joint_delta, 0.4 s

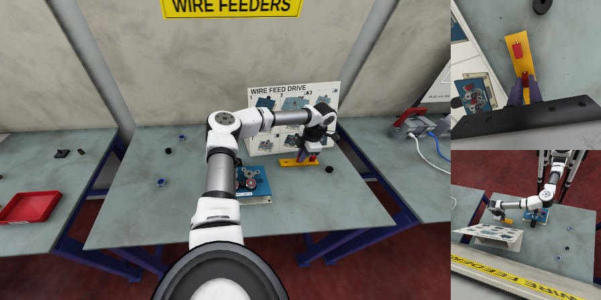R joints -2 93 97 80 87 84 12, 710 -366 39, 1 0 -100, -100 0 -1, 13. Torso joints 607. Base. Head -4 47. Camera 250 -5 598, 68 -5 -73, -7 -100 0

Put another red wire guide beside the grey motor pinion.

R496505497513497503491487
